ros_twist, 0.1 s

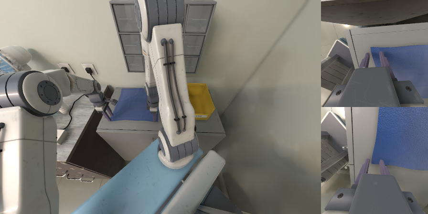R 520 -285 36, 0 0 -100, 72 -69 0, 30. L 719 -79 35, 0 0 -100, 72 -70 0, 30. Camera 216 -52 607, 47 -43 -77, -68 -73 0

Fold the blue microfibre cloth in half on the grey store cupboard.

right_twist: {linear: {x: -0.002, y: -0.001, z: -0.047}, angular: {x: 0.00, y: 0.00, z: 0.00}}
right_gripper: {position: 0.028}
left_twist: {linear: {x: 0.006, y: -0.001, z: -0.048}, angular: {x: 0.00, y: 0.00, z: 0.10}}
left_gripper: {position: 0.030}
